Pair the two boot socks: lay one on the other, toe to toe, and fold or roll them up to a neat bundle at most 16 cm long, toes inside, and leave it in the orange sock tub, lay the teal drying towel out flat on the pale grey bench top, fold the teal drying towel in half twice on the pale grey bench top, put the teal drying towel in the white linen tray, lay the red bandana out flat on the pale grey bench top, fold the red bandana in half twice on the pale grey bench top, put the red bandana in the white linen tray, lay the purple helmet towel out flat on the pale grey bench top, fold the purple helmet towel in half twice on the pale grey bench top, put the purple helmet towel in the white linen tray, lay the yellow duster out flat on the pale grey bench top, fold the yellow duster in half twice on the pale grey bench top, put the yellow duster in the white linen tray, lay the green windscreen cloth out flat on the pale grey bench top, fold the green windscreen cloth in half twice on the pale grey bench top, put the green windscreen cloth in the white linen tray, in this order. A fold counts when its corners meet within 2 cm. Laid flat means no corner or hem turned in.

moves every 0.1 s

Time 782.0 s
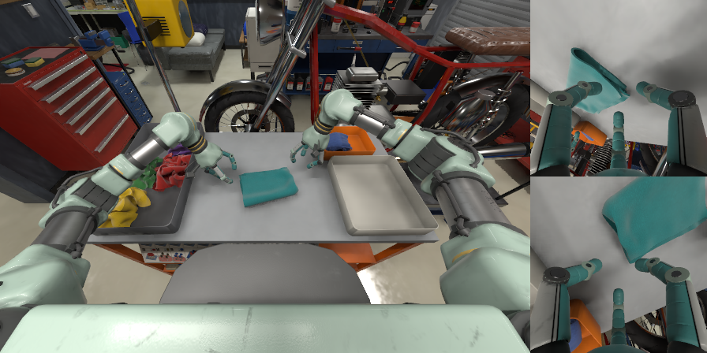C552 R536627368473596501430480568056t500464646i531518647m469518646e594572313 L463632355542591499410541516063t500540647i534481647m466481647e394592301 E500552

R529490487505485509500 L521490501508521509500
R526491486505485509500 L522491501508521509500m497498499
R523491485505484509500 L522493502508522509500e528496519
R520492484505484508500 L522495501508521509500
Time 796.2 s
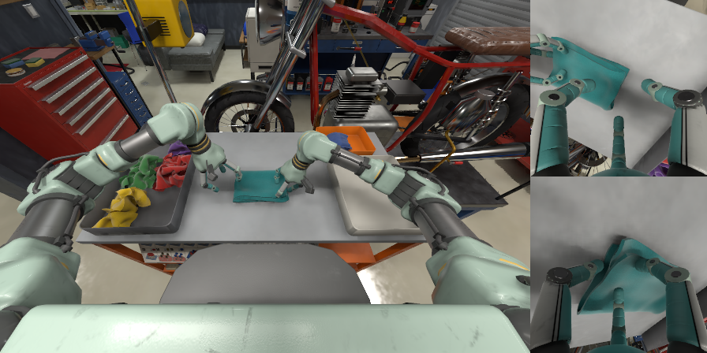C552 R515646348469595499405469500050t500468647i529517647m471517647e590593307 L464621341526597501438517424075t500545647i539477647m461478647e391581304 E500552

Rt500506499i496497500m506497499
Rt500505500i496497500m505497499
Rt500504500i496497500m505497500
Rt500504500i495497500m504497500
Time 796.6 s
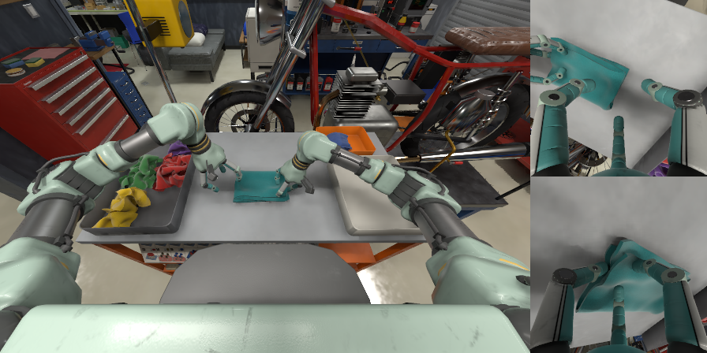C552 R515646348468595499405468500041t500474647i526515647m475515647e590593307 L464621341526597501438517424075t500545647i539477647m461478647e391581304 E500552

Rt500505500i495497500m504497500
Ri495497499m505497499
Rt500505500i494497499m506497499
Rt500505500
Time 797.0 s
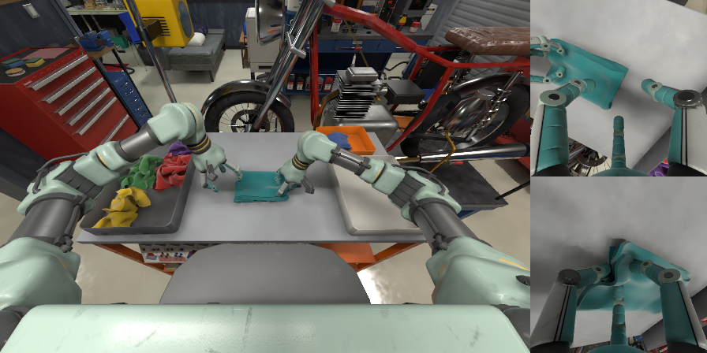C552 R515646348468595499405468500032t500479647i523513647m478513647e590593307 L464621341526597501438517424075t500545647i539477647m461478647e391581304 E500552

Rt500505500i495497500m505497500
Rt500505500i495497500m505497500
Rt500506500
Rt500506499i494496499m506496499
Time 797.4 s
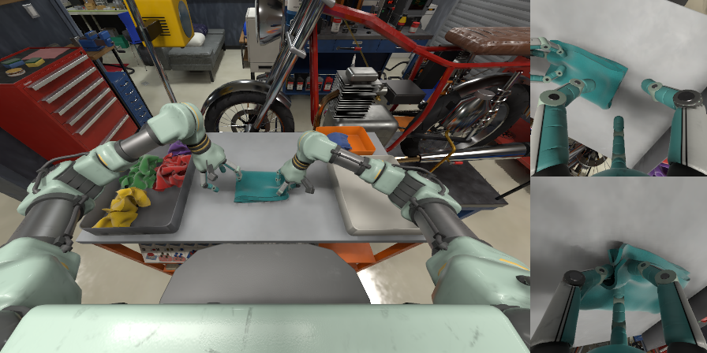C552 R515646348468595499405468500025t500483647i520512648m481511648e590593307 L464621341526597501438517424075t500545647i539477647m461478647e391581304 E500552

Rt500507499i494495499m507496499
Rt500507499i493495499m507495499
Rt500507499i497498498m503498498
Rt500508496i489492494m512493494
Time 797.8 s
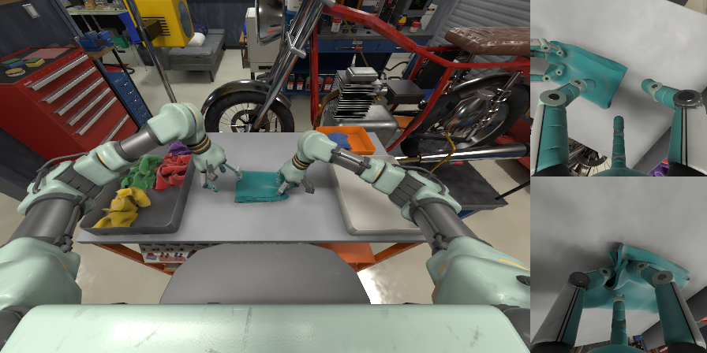C552 R515646348468595499405468500020t500487648i518512648m483511649e590593307 L464621341526597501438517424075t500545647i539477647m461478647e391581304 E500552

Rt500516491i478486487m522486487
Rt500522486i470481480m530482479
R500499498m528482480
hold
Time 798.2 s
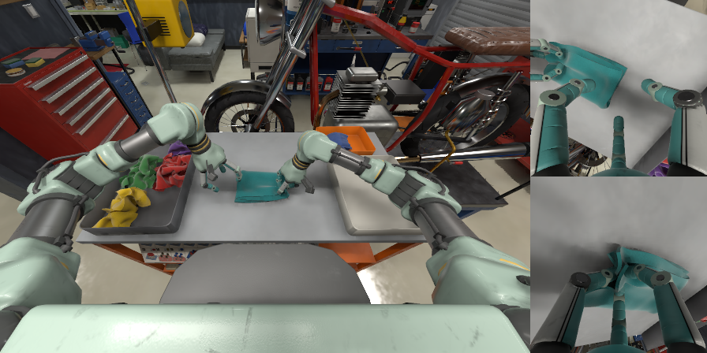C552 R515646348468595499405468500011t500492645i513509646m487509647e590593307 L464621341526597501438517424075t500545647i539477647m461478647e391581304 E500552

Ri475484482
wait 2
R501497499500500501500
R502493499500500503500
R502488499500500506500
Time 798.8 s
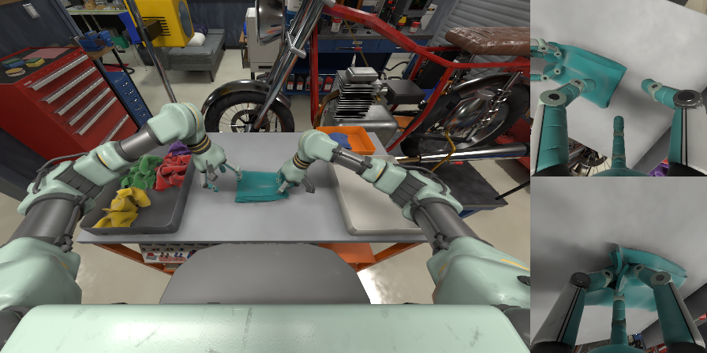C552 R515645348467594499406467500010t500492645i512509646m487508647e591592307 L464621341526597501438517424075t500545647i539477647m461478647e391581304 E500552

R502484498500500509500
R502481498500500510500
R502480498500500510500
R502483499500500509500
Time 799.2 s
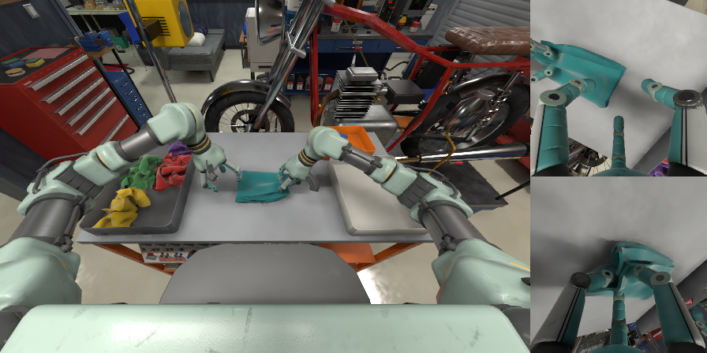C552 R516639348457590499410457500009t500492645i512509646m487508647e595592304 L464621341526597501438517424075t500545647i539477647m461478647e391581304 E500552

R501486499500500507500
hold
hold
R500498499500500501500
hold
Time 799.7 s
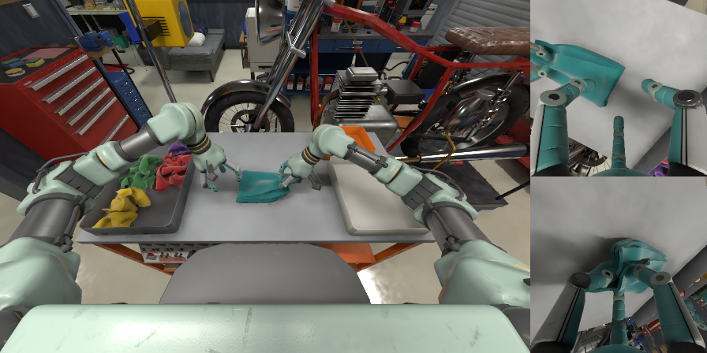C552 R516637348453588499412453500009t500493645i512509646m487508647e597592303 L464621341526597501438517424075t500545647i539477647m461478647e391581304 E500552

hold
hold
R501490499500500501500
R501480500500500502500
R504467501500500504500
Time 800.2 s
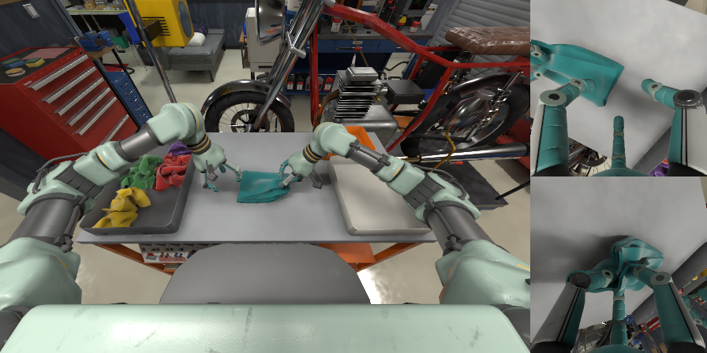C552 R516635348452588499412452500009t500493645i512509646m487508647e597591303 L464621341526597501438517424075t500545647i539477647m461478647e391581304 E500552

R506459502500500505500
R510455502500500506500
R513454502500500506500
R517454502500500505500
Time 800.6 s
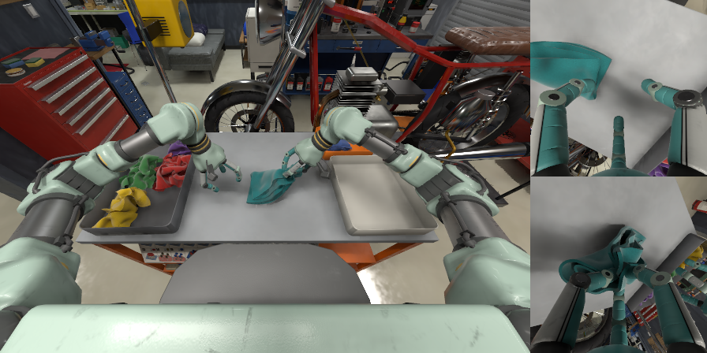C552 R519620349446584499416446500009t500493645i512509646m487508647e601584304 L464621341526597501438517424075t500545647i539477647m461478647e391581304 E500552

R520453502500500505500
R523455502500500504500
R527458502
R531461502500500502500
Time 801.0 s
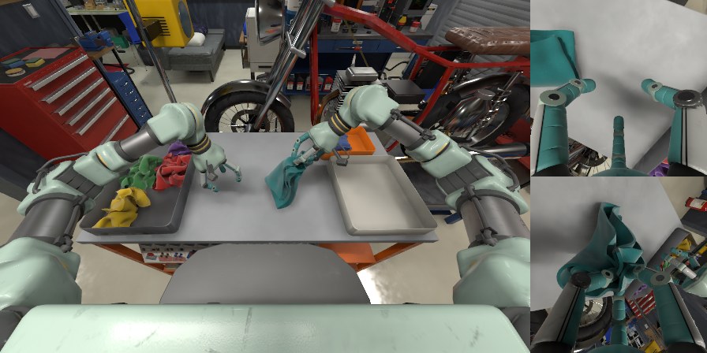C552 R526606350443582500418443500009t500493645i512509646m487508647e607576303 L464621341526597501438517424075t500545647i539477647m461478647e391581304 E500552

R534464502
R537468503500500502500
R539473503
R543478503
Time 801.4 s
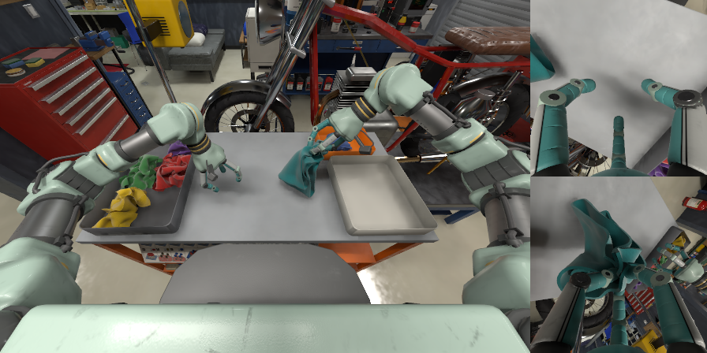C552 R537597351442581500419442500009t500493645i512509646m487508647e613569299 L464621341526597501438517424075t500545647i539477647m461478647e391581304 E500552

R546483502500500501500
R548489502
R548494502
R548497503
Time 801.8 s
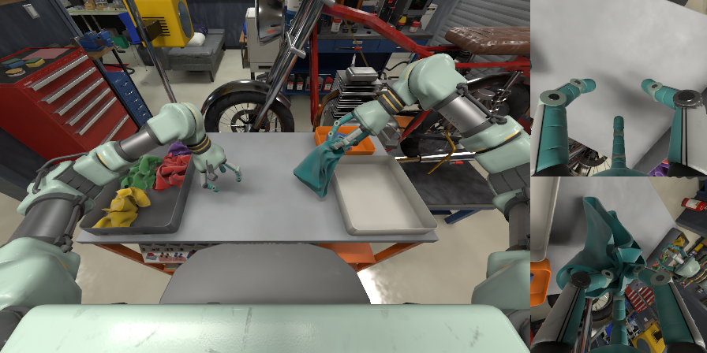C552 R554593353441581500419441500009t500493645i512509646m487508647e619566294 L464621341526597501438517424075t500545647i539477647m461478647e390581304 E500552

R547499503500500499500
R547501502
R547502501500500498500
R548504500
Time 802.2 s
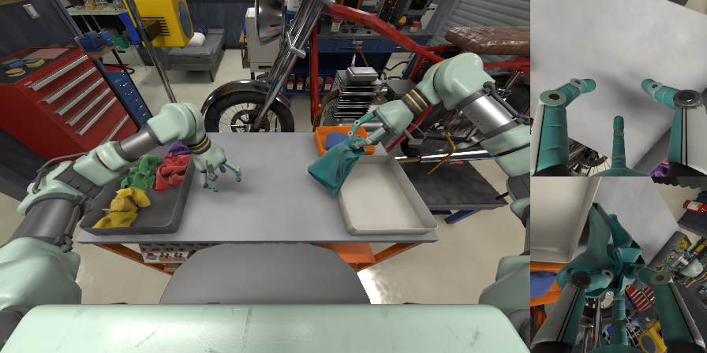C552 R569594354442581500419442500009t500493645i512509646m487508647e623564289 L464621341526597501438517424075t500545647i539477647m461478647e390581304 E500552

R548505500500500498500
R547507500
R545508500500500498500
R544512500500500495500
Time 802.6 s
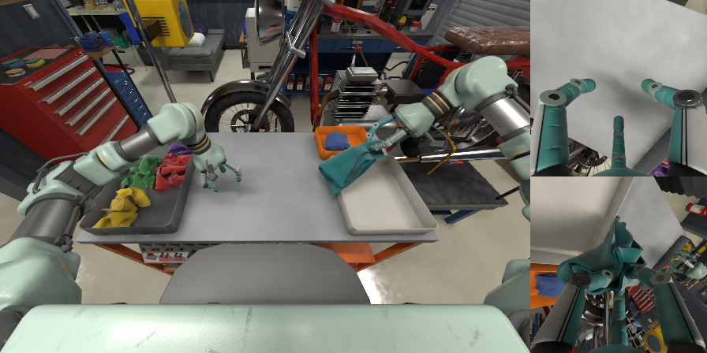C552 R585597354443582500418443500009t500493645i512509646m487508647e626564286 L464621341526597501438517424075t500545647i539477647m461478647e390581304 E500552

R542517499500500493500
R538524499500500491500
R534529498500500491500
R530533499500500491500
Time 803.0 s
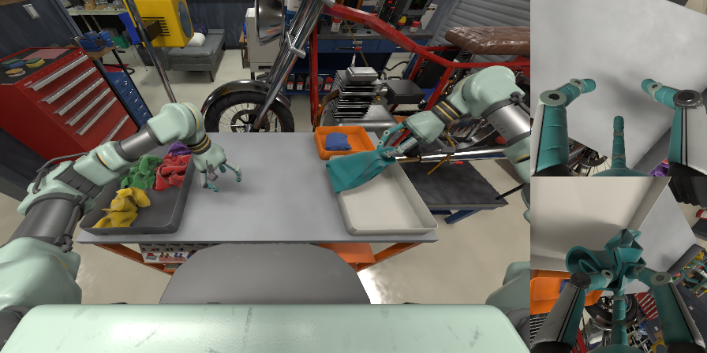C552 R598605354451587500413451500009t500493645i512509646m487508647e627564284 L464621341526597501438517424075t500545647i539477647m461478647e390581304 E500552

R529536499500500491500
R528537499500500491500
R527538498500500490500
R527538498500500488500
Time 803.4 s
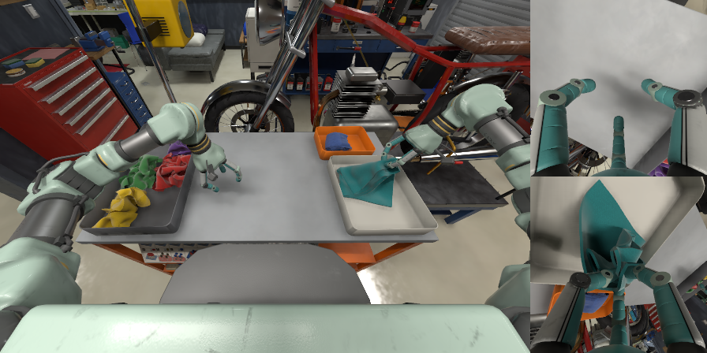C552 R608617354460592499408460500009t500492645i512509646m487508647e626568284 L464621341526597501438517424075t500545647i539477647m461478647e390581304 E500552

R526538498501500485500
R525538499501500483500
R523536499501500482500
R519531499500500484500
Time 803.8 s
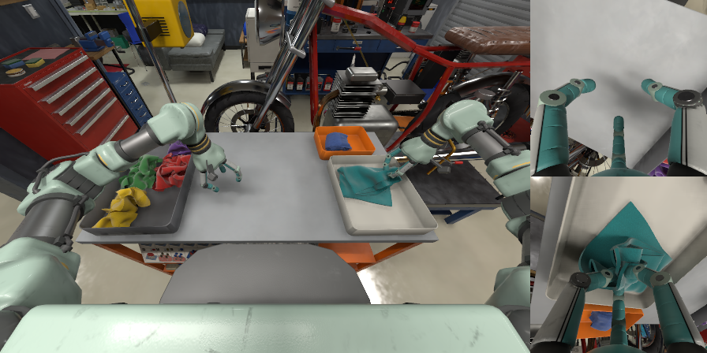C552 R616630354477597500403477500009t500492645i512509645m487507647e625573283 L464621341526597501438517424075t500545647i539477647m461478647e390581304 E500552

R515523499500500487500
R508513499
hold
hold
